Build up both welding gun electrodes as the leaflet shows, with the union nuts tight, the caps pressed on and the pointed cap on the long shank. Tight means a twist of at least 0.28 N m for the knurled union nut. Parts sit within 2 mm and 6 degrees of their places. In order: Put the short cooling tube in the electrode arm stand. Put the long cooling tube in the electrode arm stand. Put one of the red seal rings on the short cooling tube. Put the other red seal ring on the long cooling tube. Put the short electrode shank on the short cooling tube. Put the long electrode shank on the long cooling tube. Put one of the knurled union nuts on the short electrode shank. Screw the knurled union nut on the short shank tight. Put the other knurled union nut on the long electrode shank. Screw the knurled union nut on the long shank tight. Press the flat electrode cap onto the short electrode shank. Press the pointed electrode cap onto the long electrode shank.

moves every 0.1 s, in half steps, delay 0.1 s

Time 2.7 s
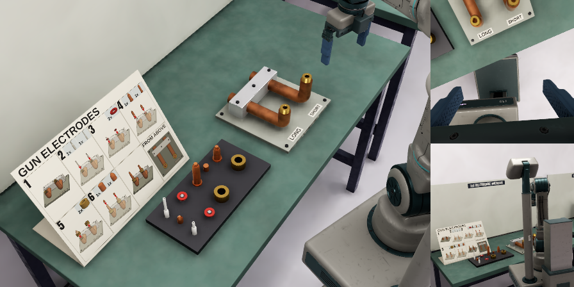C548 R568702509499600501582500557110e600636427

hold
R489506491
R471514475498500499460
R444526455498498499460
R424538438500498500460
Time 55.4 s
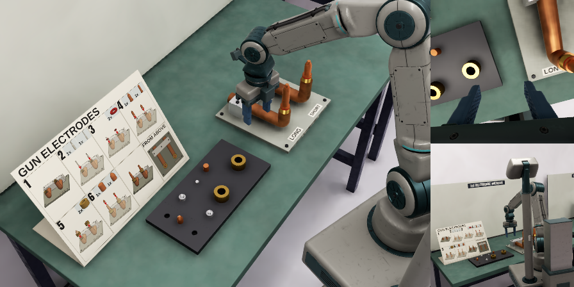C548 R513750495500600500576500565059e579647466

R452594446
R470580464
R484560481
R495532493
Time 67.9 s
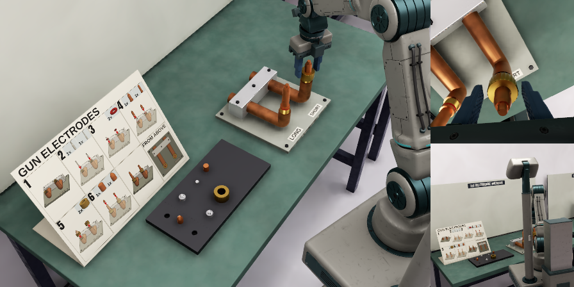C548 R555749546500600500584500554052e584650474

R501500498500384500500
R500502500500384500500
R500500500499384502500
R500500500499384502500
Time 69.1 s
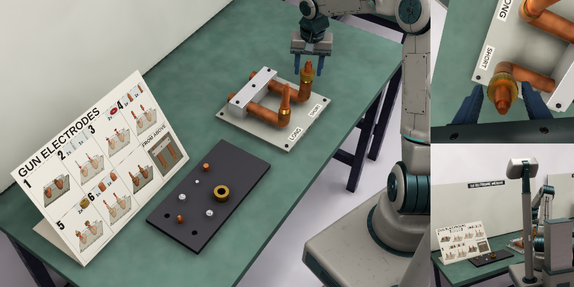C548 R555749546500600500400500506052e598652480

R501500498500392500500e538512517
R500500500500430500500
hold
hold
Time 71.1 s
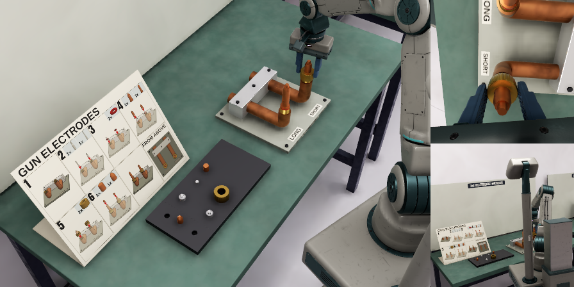C548 R555749546499600500423500563041e596651479

R500500503500616497500
R500500503500618497500
R500500503500618497500
R502500501501616498500
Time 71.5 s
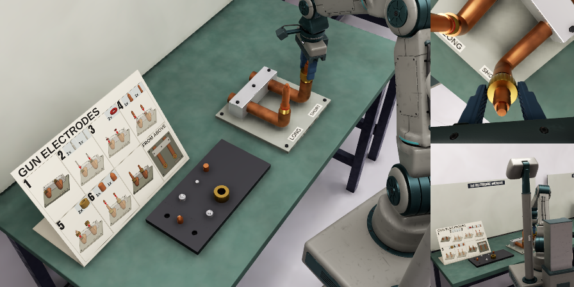C548 R555749546500600500495500600041e590650477

R502500501501616498500
R502500501501616498500
R502500501501616498500
R500500500501618498500
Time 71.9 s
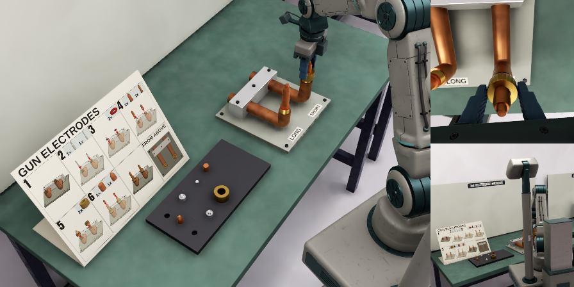C548 R555749546500600499571501571041e585650475

R500500500501618498500
R500500500503616497500
R500500500503616497500
R498500499501616498500
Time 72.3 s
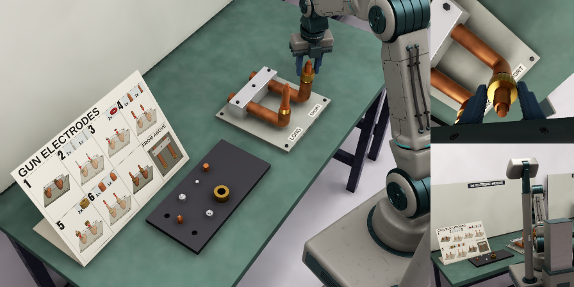C548 R555749546499600500600501505041e582650474

R498500499500616497500e482502493
R498500499500616497500
R498500499501618498500
R497500500501616498500
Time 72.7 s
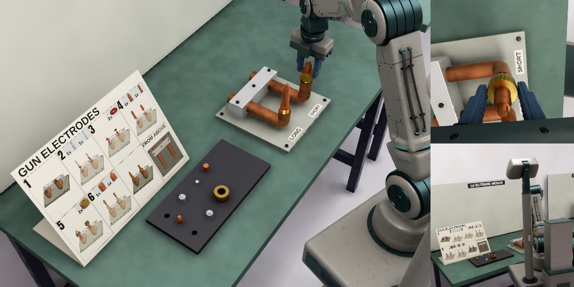C548 R555749546499600500571500429041e578650472

R497500500501616498500
R497498500500616500500
R496498502501618498500
R496498502503616500500
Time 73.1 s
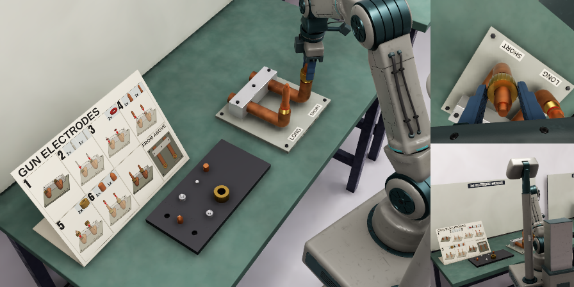C548 R555749546500600500495500400041e572651470

R496498502503616500500
R497498503503616500500
R497498503504618498500
R497498503504610498511e458512485
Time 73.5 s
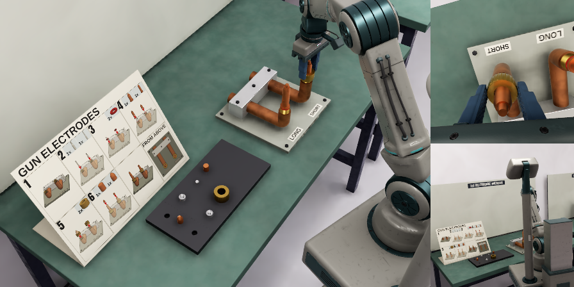C548 R555749546500600499416499445041e565653468

R496498505504570498500
R499500502501528498500
hold
hold
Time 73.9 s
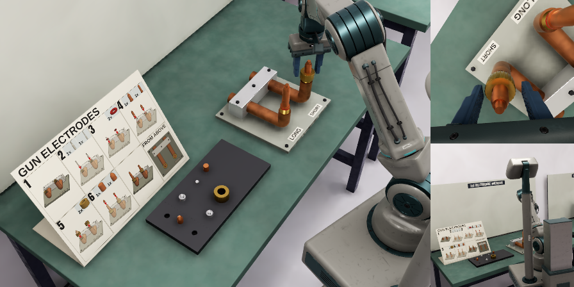C548 R555749546500600500401500485052e560654467

hold
R500500500500452500500
R500500500500406500500
R500500500499384502500
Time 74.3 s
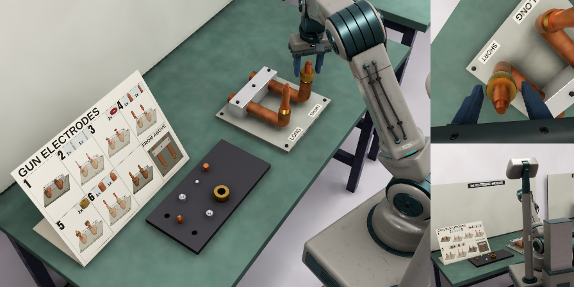C548 R555749546500600500407500464052e563653467

R500500500499384502500
R500500500499384502500
R500500500498384499500
R500500500498384499500
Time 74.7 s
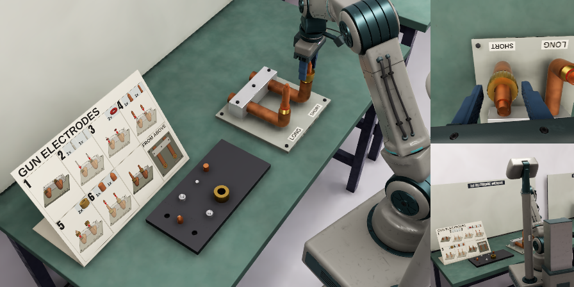C548 R555749546500600500464500407052e569651469

R500500500499384502500
R503500500499382502500
R502500501499382502500
R498500499497384500500
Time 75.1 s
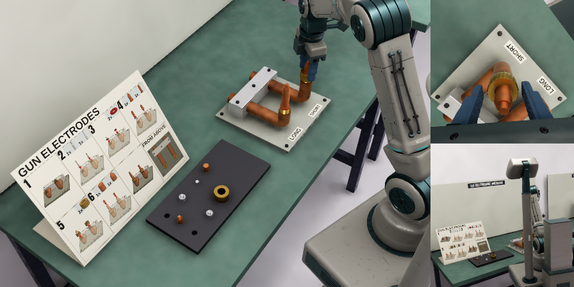C548 R555749546500600500536500407052e574650470

R500500500497384500500
R500500500499384502500
R500500500499384502500
R500500500499384502500
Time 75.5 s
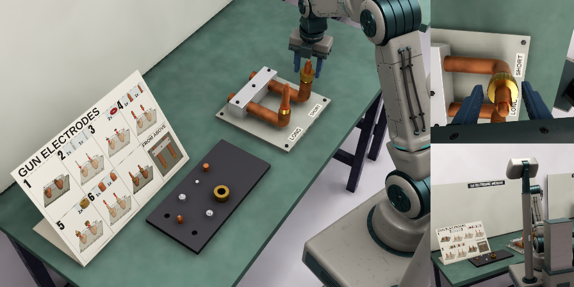C548 R555749546500600500593500464052e579650473

R500500500499384502500
R500500500500384500500
R500500500500382500500
R500500500499382502500
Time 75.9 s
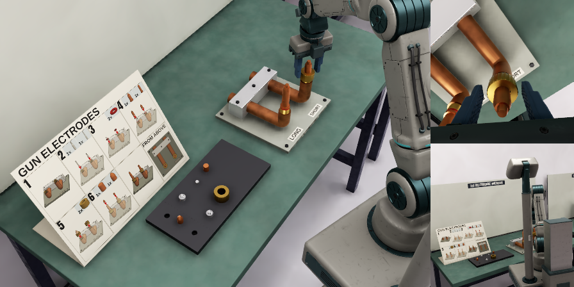C548 R555749546500600500589500545052e584650474

R500500500497384500500
R500500500500384500500
R500500500500384500500
R501500498499384502500
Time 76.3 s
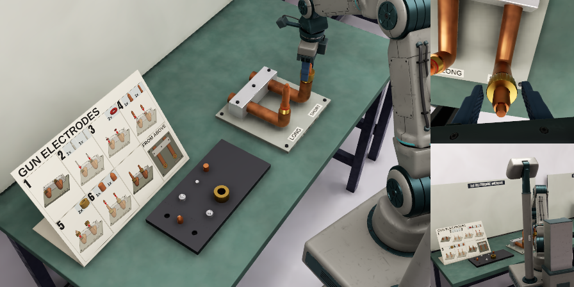C548 R555749546500600500516500599052e589650477

R501500498499384502500
R501500498499384502500
R500500500500384500500
R502500501500384500500
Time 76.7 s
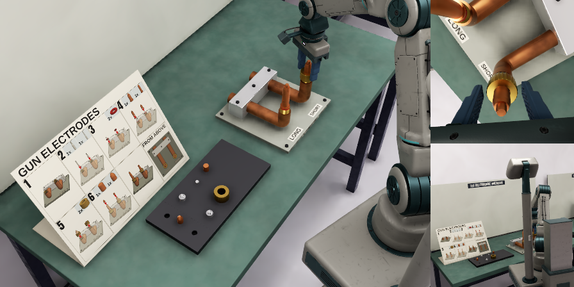C548 R555749546500600500446500584052e593651478

R501500498499382502500
R501500498499382502500
R501500498499384502500
R501500498500384500500
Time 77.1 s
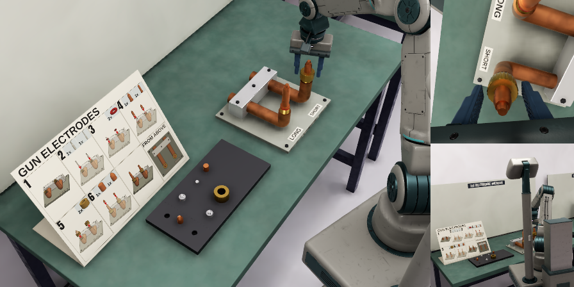C548 R555749546500600500401500516052e599652481

R501500498499392502500e539514520
R501500498499430502500
R502500501500472500500
hold
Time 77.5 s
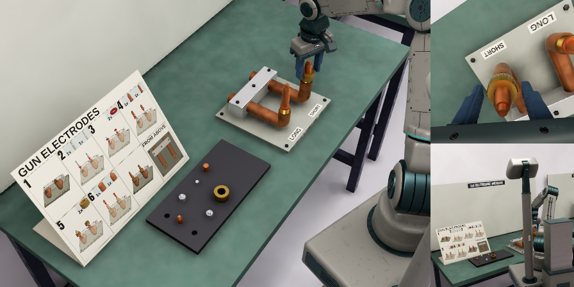C548 R556749546500600500415500448052e605654483

R500500500500500500460
R502500501500502500460
R500500500500502500460
hold
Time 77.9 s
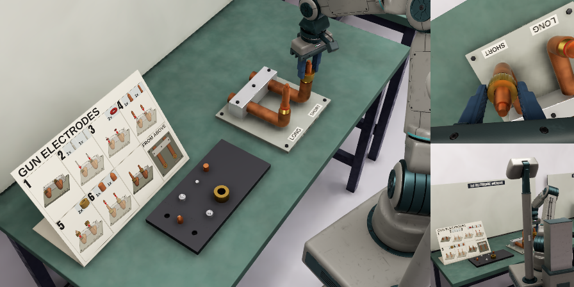C548 R555749546500600500416500446041e605654483

hold
hold
R500500500500546500500
R500500500500592500500
R499500502501616498500
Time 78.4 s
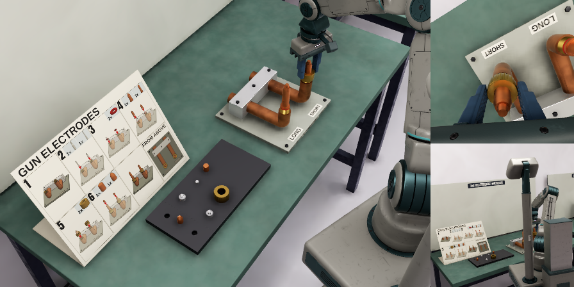C548 R555749546500600500410500456041e604654483

R500500503501616498500
R500500503501616498500
R500500503501618498500
R500500503501618498500
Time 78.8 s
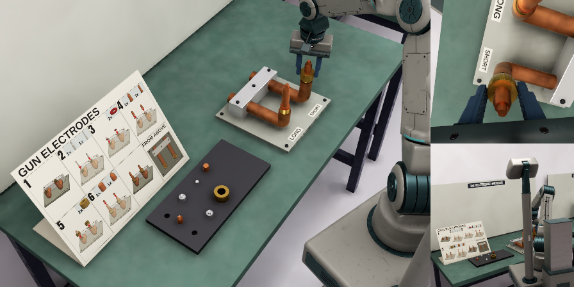C548 R555749546500600500407500536041e598652480

R500500503500616497500
R500500503500616497500
R500500503500616497500
R500500503500618497500
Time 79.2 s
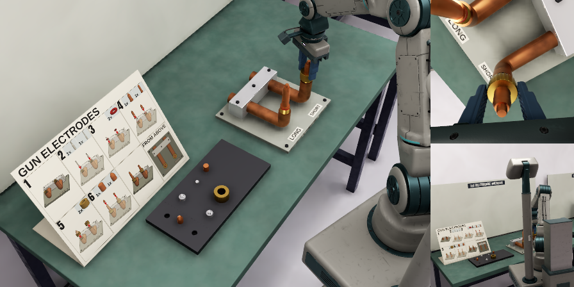C548 R555749546499600500474500597041e591650477

R502500501501618498500
R502500501501616498500
R502500501501616498500
R500500500501616498500
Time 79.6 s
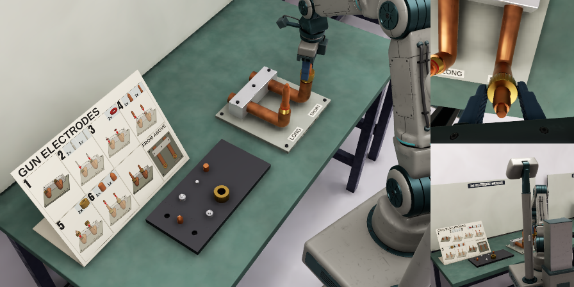C548 R555749546499600500555501584041e586650476

R500500500501616498500
R500500500501616498500
R500500500500618497500e482500493
R500500500501618496500
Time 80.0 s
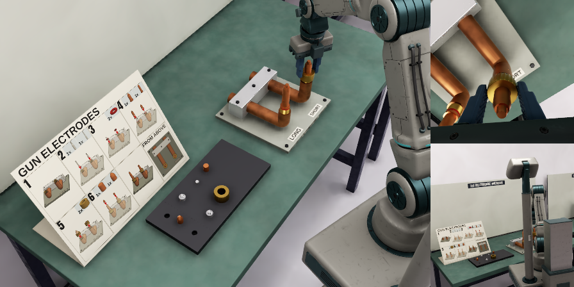C548 R555750546499600500599501516041e582650474

R498500499501616496500
R498500499501616498500
R498500499501616498500
R498500499501616498500
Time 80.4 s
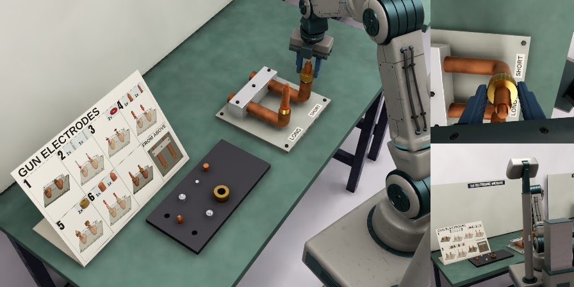C548 R555750546500600500578500437041e577650472

R497500500500616500500
R497500500500618500500
R497500500501618498500
R496500502501616498500
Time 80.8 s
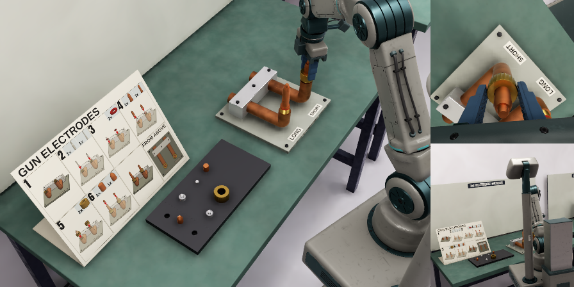C548 R555750546500600500516500401041e573651471

R496498502503616500500
R496498502503616500500
R497498503504616498500
R497498503504616498500
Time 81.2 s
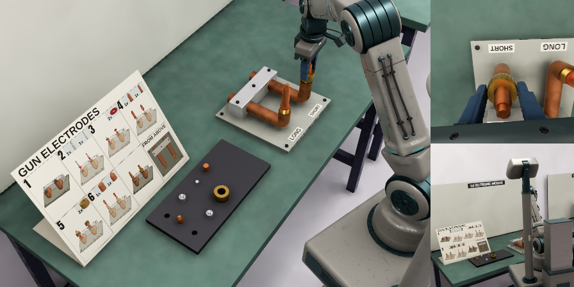C548 R555750546500600499430499429041e566653469

R497498503504610498511e460514485
R497498503504572498500
hold
R502500501
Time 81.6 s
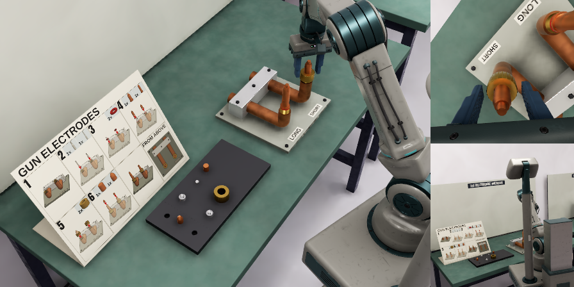C548 R554750546500600500401500484052e560655466

R502500501500500500500
hold
hold
hold
R500500500500454500500
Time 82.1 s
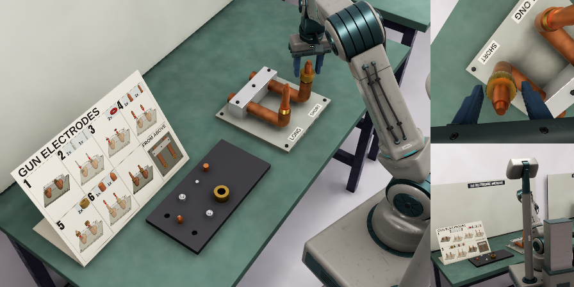C548 R555750546500600500401500485052e560655467

R500500500499410502500
R503500500497390500500
R502500501498390499500
R497500500500388500500
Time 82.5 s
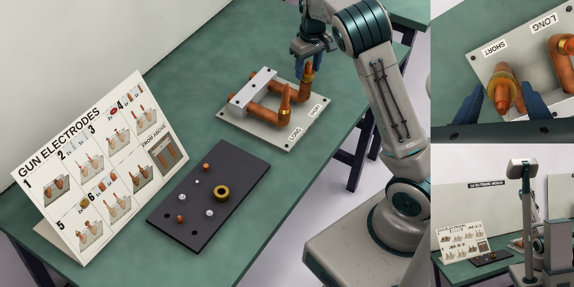C548 R555750546500600500421500439052e564653468

R498500499499388502500
R501500498499388502500
R500500500499390502500
R500500500497390500500
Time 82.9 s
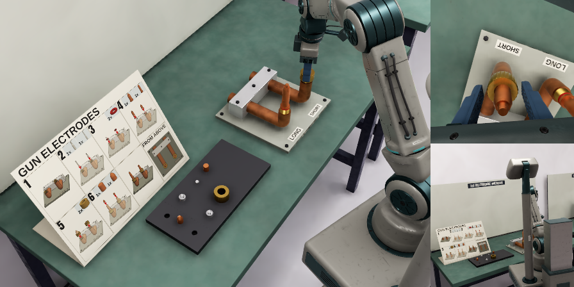C548 R555750546500600500489500401052e570651469

R500500500497388500500
R500500500499388502500
R500500500499390502500
R500500500499390502500
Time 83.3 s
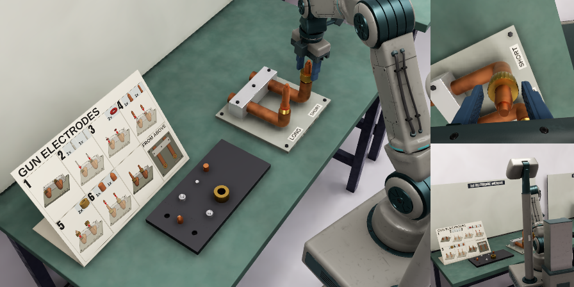C548 R555750546500600500571500429052e577650472

R500500500499388502500
R502500501500388500500
R500500500500388500500
R500502500497390500500
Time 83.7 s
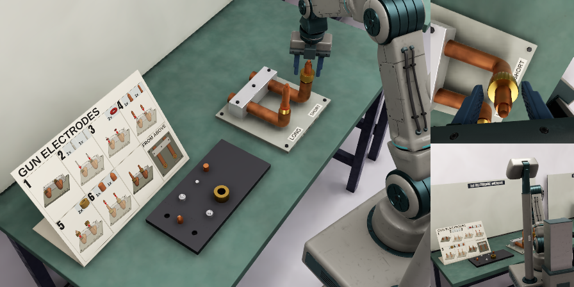C548 R555750546500600500600500502052e581650473

R501500498497390500500
R502500501499388502500
R500500500499388502500
R500500500500388500500
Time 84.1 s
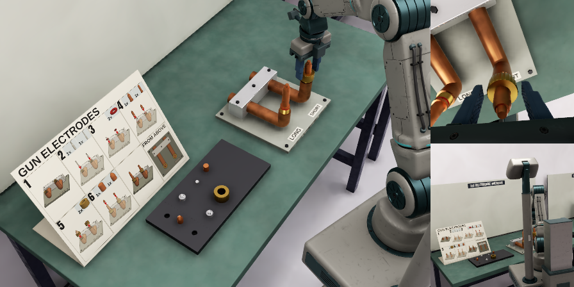C548 R555750546500600500575500566052e585650475

R500500500500388500500
R500500500499390502500
R500500500499390502500
R500500500499388502500
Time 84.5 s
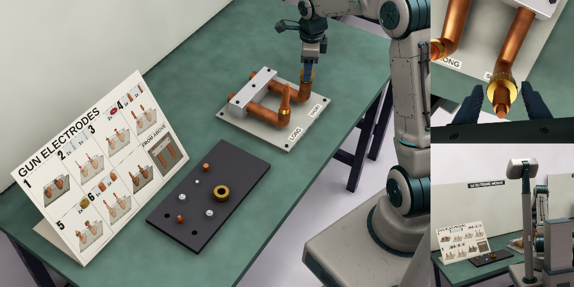C548 R555750546500600500505500600052e589651477

R501500498500388500500
R501500498500390500500
R501500498499390502500
R501500498499388502500
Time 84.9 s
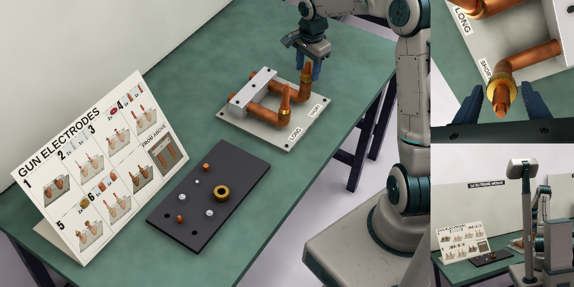C548 R555750546501600500425500567052e595651479

R503500500499388502500
R501500498499388502500
R501500498499396502500
R500500500500434500500
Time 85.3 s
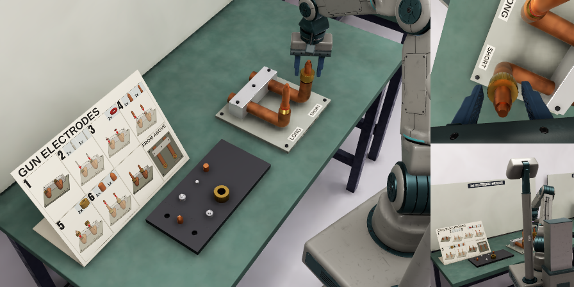C548 R555750546500600500400500493052e601653482

R500500500500474500500
hold
R500500500500500500460
R500500500500502500460
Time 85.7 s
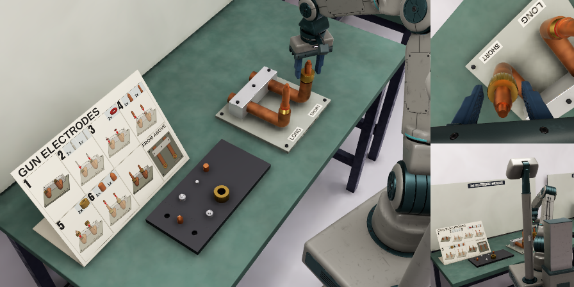C548 R555750546500600500404500473052e602653482

R500500500500500500460
hold
hold
hold
R502500501500502500490
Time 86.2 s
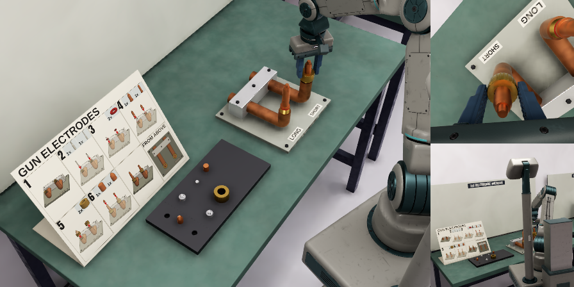C548 R555750546500600500404500473041e602653482

R502500501500502500490
R502500501500500500490
hold
hold
R500500500500546500500
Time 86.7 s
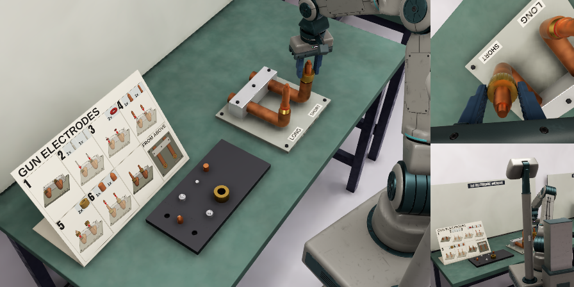C548 R555750546500600500404500473041e602653482

R500500500501592498500
R499500502501614498500
R500500503501614498500
R500500503501614498500
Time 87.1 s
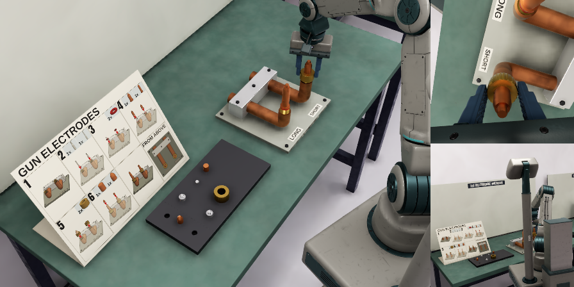C548 R555750546500600500406500534041e598652480

R500500503501614498500
R500500503500614497500
R500500503500614497500
R500500503500614497500
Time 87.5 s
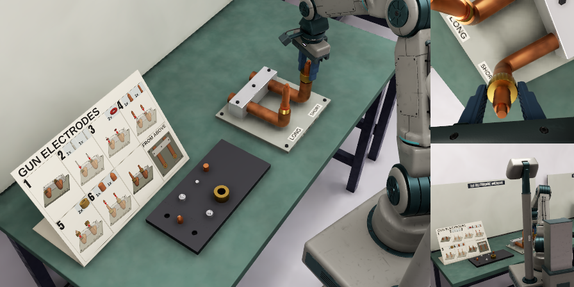C548 R555750546499600500470500595041e591651478

R500500503500614497500
R502500501500614497500
R502500501501614498500
R500500500501614498500
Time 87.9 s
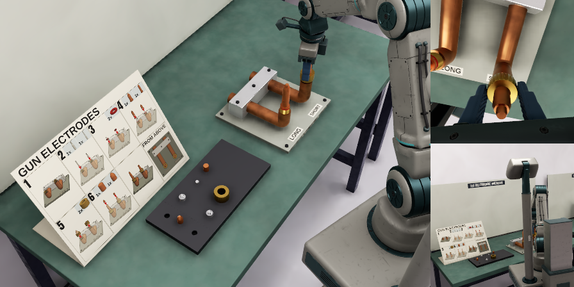C548 R555750546500600499540501592041e587650476

R500500500501614498500
R500500500503614497500
R500500500503614497500
R500500500503614497500
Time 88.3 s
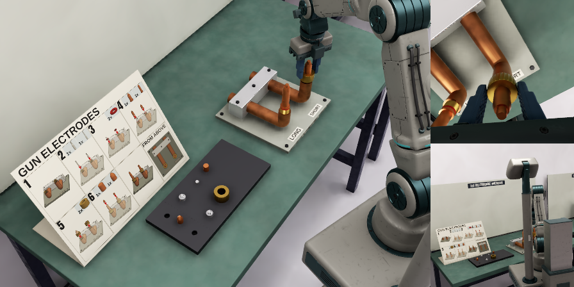C548 R555750546499600500594501534041e583650474

R500500500501614498500
R500498500500614497500
R498498499500612497500
R498498499501614498500
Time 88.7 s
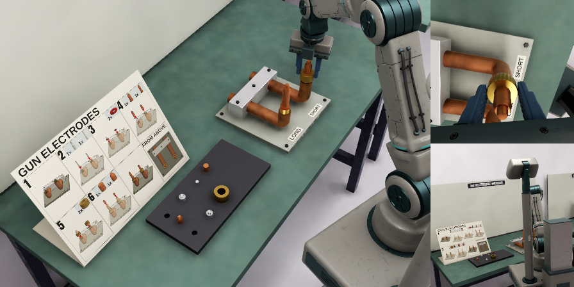C548 R555750546499600500589501454041e578650472

R497498500501614498500
R497498500501614498500
R497498500501614498500
R497498500500614500500
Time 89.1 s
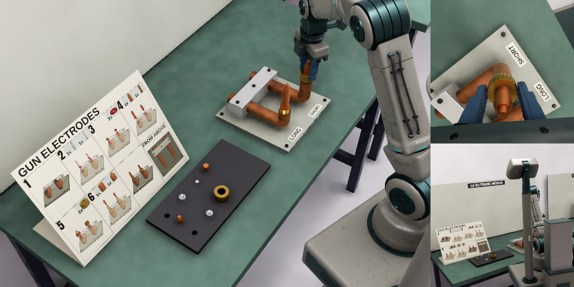C548 R555750546500600500528500404041e573651470

R497498500502612501500
R496498502503606500500
R497498503503596500500
R497498503503584500500
